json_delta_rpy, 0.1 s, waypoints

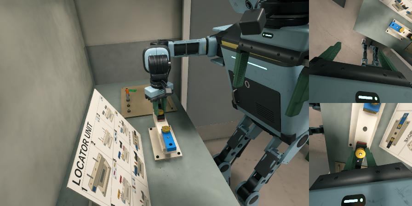R 485 -104 979, 0 -1 -100, 97 24 -1, 29. L 432 292 1239, 0 0 -100, 0 -100 0, 110. Base. Camera 721 501 1407, -28 -81 -51, -93 36 -5

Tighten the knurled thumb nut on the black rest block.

{"right": {"position": {"x": -0.3, "y": 0.1, "z": 0.5}, "rotation": {"roll": 0.5, "pitch": -0.5, "yaw": -27.0}, "grip": 0.00}, "left": {"position": {"x": -0.2, "y": -0.4, "z": 0.0}, "rotation": {"roll": 0.1, "pitch": -0.3, "yaw": 0.0}}}
